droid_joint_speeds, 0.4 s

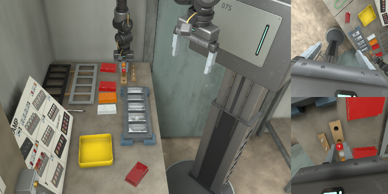R joints 16 87 -109 94 3 -7 41, 58 -633 63, -1 -1 -100, 76 -65 0, 24. L joints 137 -4 -97 118 -55 36 -139, 314 -40 541, 0 0 -100, 0 -100 0, 110. Torso joints 945. Base. Camera 890 315 967, -55 -51 -66, -71 70 6

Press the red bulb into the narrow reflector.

[0.06, 0.24, 0.11, 0.42, -0.17, -0.19, -0.04, 0.84, 0.00, -0.01, 0.00, -0.01, 0.00, 0.00, -0.01, 0.00, 0.000, 0.000, 0.000, 0.000]
